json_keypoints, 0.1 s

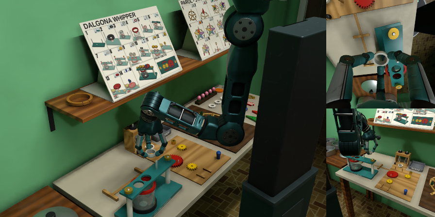R 326 146 974, 0 -1 -100, -89 46 0, 35, tips 0 -27 152, 24 14 152, -20 12 152. Base. Camera -525 797 1698, 68 -57 -45, -64 -77 0
{"arm": {"points": [326.3, 147.5, 1094.2, 350.7, 133.8, 974.3, 301.7, 159.1, 974.1], "thumb": [0.0, -26.9, 151.7], "index": [23.6, 13.7, 151.8], "middle": [-20.2, 11.7, 151.8]}, "base": [0.0, 0.0, 0.000]}

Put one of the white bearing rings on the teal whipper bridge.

{"arm": {"points": [316.5, 177.9, 1094.1, 334.3, 169.7, 974.1, 297.1, 185.3, 974.2], "thumb": [0.0, -18.7, 148.7], "index": [12.6, 4.7, 146.8], "middle": [-8.9, 5.4, 146.4]}}
